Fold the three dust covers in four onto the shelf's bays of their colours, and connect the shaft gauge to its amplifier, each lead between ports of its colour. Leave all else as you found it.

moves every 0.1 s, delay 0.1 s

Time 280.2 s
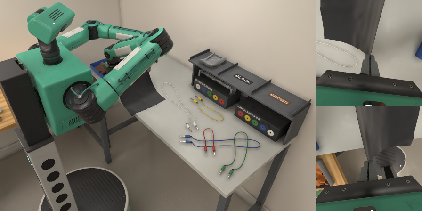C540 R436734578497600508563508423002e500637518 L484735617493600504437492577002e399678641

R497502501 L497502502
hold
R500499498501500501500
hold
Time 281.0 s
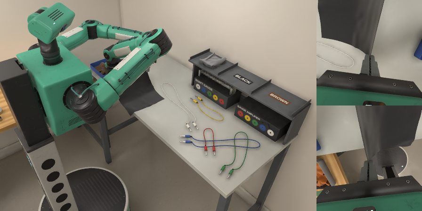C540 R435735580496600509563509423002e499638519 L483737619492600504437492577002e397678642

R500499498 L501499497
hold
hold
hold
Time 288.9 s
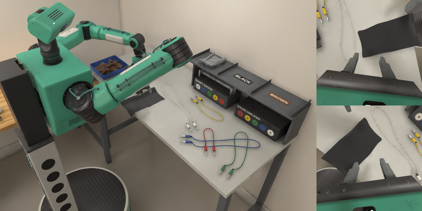C540 R481734557529585544595468498056e517629483 L483730595527595487405524480056e388681646

R503499503500491493500 L489501502498486489500
R502498504500491493500 L488500502498486489500
R502498504500491493503e502505501 L488500503498486489504
R502499504500491493500 L488500503499486488500
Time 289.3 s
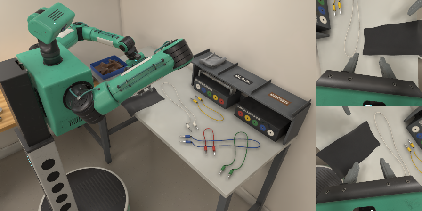C540 R482734559532582548591459510056e518631483 L479731597545589492416539462056e376684649

R503499503501491493505 L488501502499487488500
R502499503501490492500e504509499 L488502501501490488500
R502500503502490491500e508517497 L487503500503492488503
R502501503503490489500e507517500 L487504497506495488500
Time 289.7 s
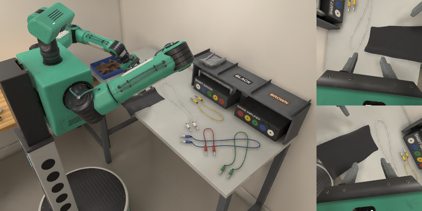C540 R483733561534578553583449522061e519634483 L474731598561579501432553449063e366688650

R501501503504489487503e507519501 L487505495508498488500
R500501503504489487500e509524499 L486506494510500488500
R500501503504489487500e510527497 L486506494510500488503
R501501503504490487500e510528496 L486505494509500488500
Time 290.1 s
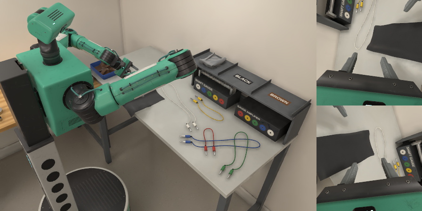C540 R483734563538568563568434531064e522642482 L468734596573567512444569454066e358695650

R500502502504490488500e509528494 L487505494509500489500
R500501502504492491500e507522493 L490503495507500491500
R500500501503495494503e505517494 L494502497505500494500
L497500498
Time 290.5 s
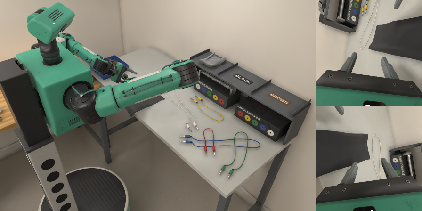C540 R484735565539559571553423535064e526652480 L463736594582554518455581463066e352702648

R499499499500499499500
L499499499
hold
hold
R500500499
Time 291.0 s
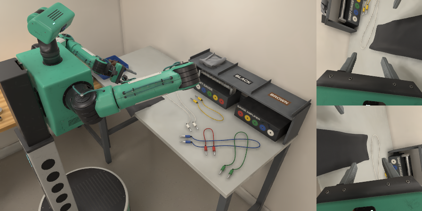C540 R483735565539558572551422535067e526654479 L463736594583553519456582464066e351703648

hold
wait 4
R500499498 L500499498
hold
R500499498
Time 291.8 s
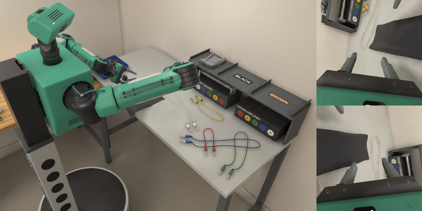C540 R484735565539558572551422535067e527654479 L463736594583553519456582464066e351703648

hold
hold
B499500500
B492501500
B478502501
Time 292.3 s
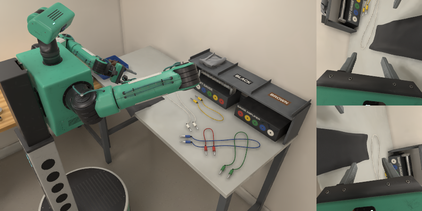C540 R484735564539558572551422535067e527654479 L463736594583553519456582464066e351703648

B462503502
B450504502
B444505502
B444505503
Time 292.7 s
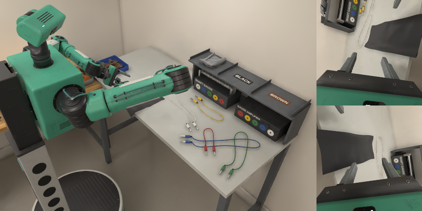C540 R472735557538558572551422536067e515654471 L451736586583553519456582464066e338703640

B448504503
B459503502
B472502501
B488501500
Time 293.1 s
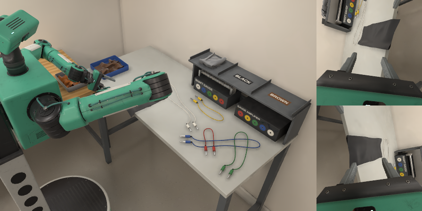C540 R453734545538558572551422536067e497654460 L432736574583553520457582463066e320703627

hold
hold
hold
hold
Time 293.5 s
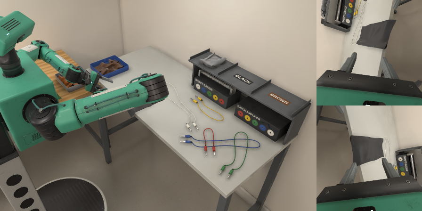C540 R451735544538558572551422536067e495654459 L430736573583553520456582463066e317703626

hold
hold
hold
R500504499501500498500e502509501 L501503499501500498500
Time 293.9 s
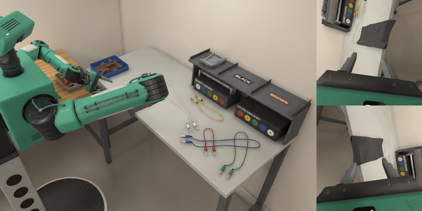C540 R451735544538558572551422536067e495654459 L430736573583553520456582463066e317703626

R500508499503500495500e504524501 L502507497503500496500
R500515499506499492500e505539501 L504515495506499493500
R501521499508499490500e505551499 L506520495508499491500
R501525499509499488500 L507523494509499490500
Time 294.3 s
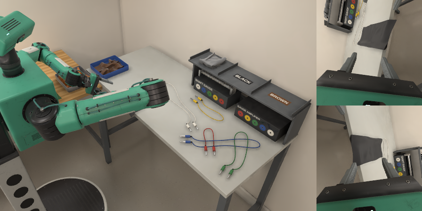C540 R451738544541552575546417533067e496663459 L431739572585547522461586467066e318708624

R501526499509499486500e501564491 L507524493510499489500
R499526499509499486500e497570485 L506525493510499488500
R500527497509499486500e494566481 L506525492510499488500
R500526498510499486500e490559482 L507524492510499488500
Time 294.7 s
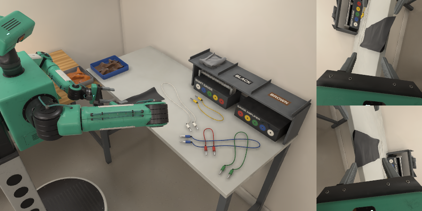C540 R451749544548534581529407521067e496689457 L434750570591530529475595479066e319721618

R500526498510499486500e488553482 L506525493510499488500
R499525498509499487500e487545485 L506524493509500489500
R499522498508498488500e487534492 L505522493509500490500
R499517498507499491500e490524496 L504517495507500492500
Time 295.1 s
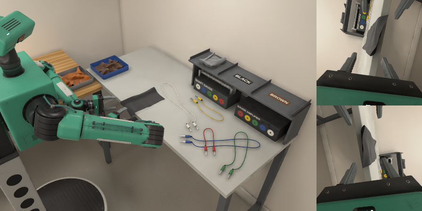C540 R452760544551512585511401508067e491711450 L437761567594510532492599493066e321732611

R499511499505499494500e493516497 L502511496504499495500
R499505499e496508498 L500504498502499497500
Re499502499 L499501499501500499500
R499499500500500500500
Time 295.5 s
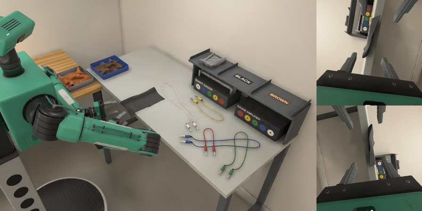C540 R452765544551501586501400501067e488719448 L438766565594500533500600500066e322737607

R499499500
hold
hold
R502499501 L503498501
R505499503 L506498503
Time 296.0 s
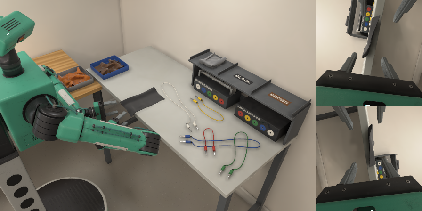C540 R451765544551501586501400501067e488719448 L438767565594500533500600500066e322737608

R510498506500501500500 L511498505500501500500
R513497509500501500495 L515498507500501500496
R515497510 L516497509
R514498510e503492504 L514497508500500500497
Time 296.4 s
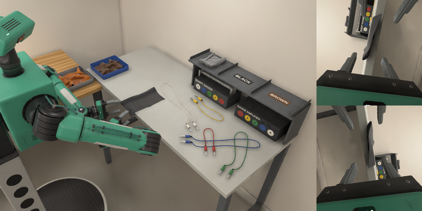C540 R455765547552501586501400501062e489718448 L442766568595500532500600500063e325736608

R511498508 L511498506
R506498505500499500500 L507498504500499500500
R503499502
R501499500500500500497
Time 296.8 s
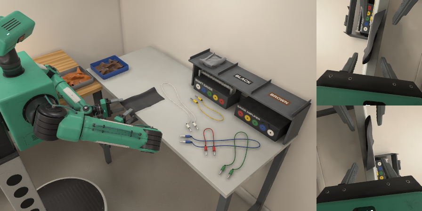C540 R460764551551501586501400501062e490715449 L448765570595500532500600500060e327736608

R499499499500500500497
hold
hold
hold
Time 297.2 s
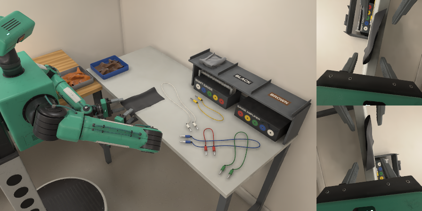C540 R460764551551501586501400501059e490715449 L448765571594500533500600500060e327736608

R500499500500500500485 L499499500500500500484
R500498500500500500473 L499498500500500500472
R499497499500501500500 L499496499
R497495498500501499489 L499487499501501498487
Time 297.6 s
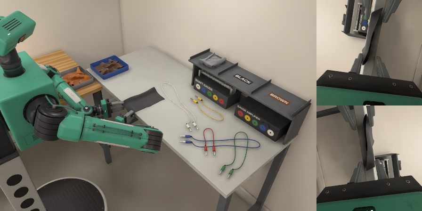C540 R461764551551501586501400501032e490715449 L448768571595502533498600499035e327736608

R496496497500502499500 L499487499502502497500
R497496497501502499492 L499483499502502496484
R496496498501502500500 L500482499502502496500
R497496498500502500500 L500481499502502496500
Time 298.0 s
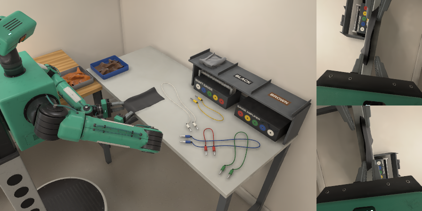C540 R460763550553501585501400501013e490716449 L448768571595504530496600498029e327735609

R497497498500502500500
hold
hold
R498499498500500500487
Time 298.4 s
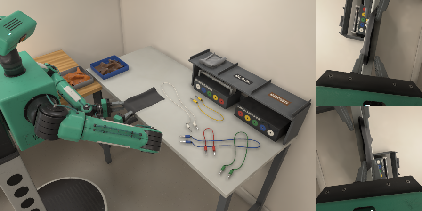C540 R460763550555501584501400501013e489716449 L448768571596505529495600497029e326734609

hold
hold
hold
hold
hold
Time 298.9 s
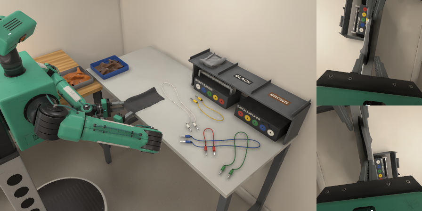C540 R460762550555501584501400500002e489716449 L448768571596505528495600497029e326734609

hold
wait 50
L500488499503500494516e504499501
L500494499503500494523
L499503499
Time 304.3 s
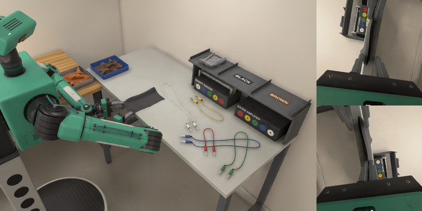C540 R460762550555500584501400500002e489716449 L448767571596503529498600498043e327734610

L499505499
L497500498
L495497496
L496497496
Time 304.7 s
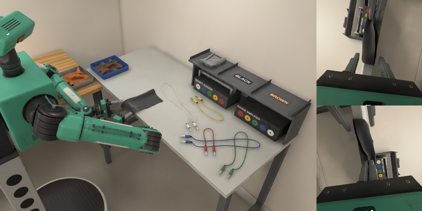C540 R459763550555501584501400501002e489716449 L447768570596500528500600500052e327735609

R500498500 L498498498
hold
hold
hold
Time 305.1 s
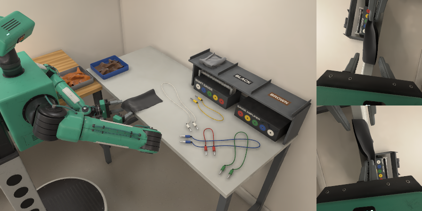C540 R459763550555501584501400501002e489716449 L446767570596499528501600500052e326735609

R498498498 L499496499
R496498496 L499493499
R495499496 L500491500
R495499496 L500491499500500500496
R495499495e500499502 L499493499
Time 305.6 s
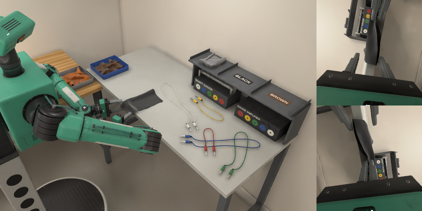C540 R458763549555501584501400501002e489717449 L446765570596499528501600500052e326735609

R495499495
L500497500
L500498500
hold
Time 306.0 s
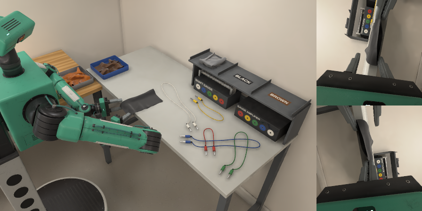C540 R457763548555501584501400501002e489717449 L446764569596500528500600500048e326734610

hold
L497498497501500500497
L495496496501500500496
L494494495500500500500
L494492495
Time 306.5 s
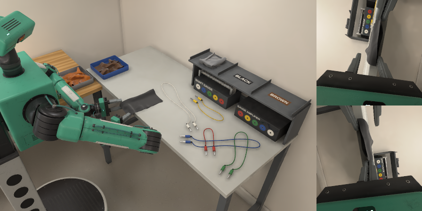C540 R457763548555501584501400501002e489717449 L445763569596499528500600501044e325734610

L495491496
L497491498
L501493500e504495503
L504496503
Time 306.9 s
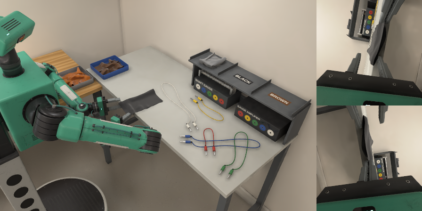C540 R457763548555501584501400501002e489717449 L444760567596500528500600500044e324734610

L506498504
L505500503
hold
L500499500
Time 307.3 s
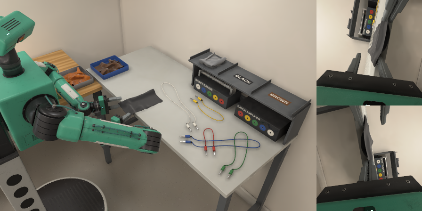C540 R457763548555501584501400501002e489717449 L446759569596500528500600500044e326732611

hold
hold
L499501500500500500488
L499503500500500500476
L500504499
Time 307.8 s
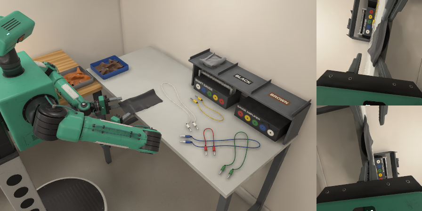C540 R457763548555501584501400501002e489717449 L446760569596500528500600500030e326732611

L500505499500500500493
L499505499
L499504499
hold
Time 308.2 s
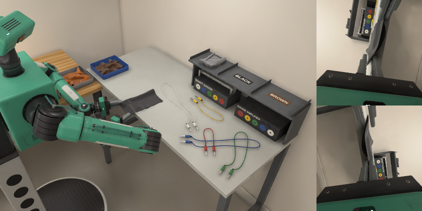C540 R457763548555501584501400501002e489717449 L446762569596500528500600500013e326733610

hold
L500499500500500500487
hold
hold
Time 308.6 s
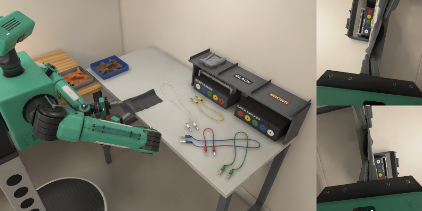C540 R457763548555501584501400501002e489717449 L446763569596500528500600500002e326734610

L499499499
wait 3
R500493499500500499500 L500493500
R500487500501500499500 L500487500501500499500
R501477501501500499500 L500477500
R502470501501500499500e507485499 L501471501501500499500e503489508
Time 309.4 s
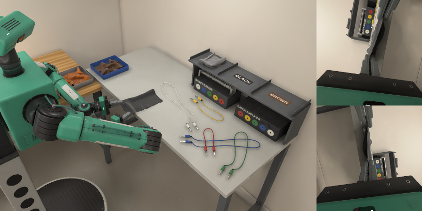C540 R457760548555501584500400500002e489716449 L446760569596499528501600500002e326733611

R505466503e509479498 L504466502e505486510
R508467506500499501500e510477497 L507466504499499501500e507485509
R511467508498499503500e510474495 L509467507498499503500e509483510
R513468509497499505500e511471493 L511468508497499505500
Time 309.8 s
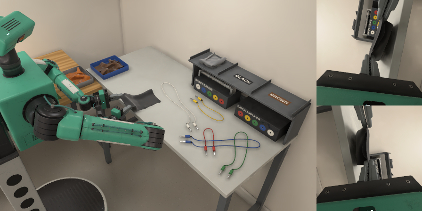C540 R459747549554500584500400500002e493708448 L448747571596499529501600500002e327728614

R514469510496498506500e509471492 L512469508496499506500
R514469510496498506500e508470492 L513469508496499506500
R514469510496499506500e508469493 L513470509496498506500
R514468511496499507500e506469495 L512469509496498506500
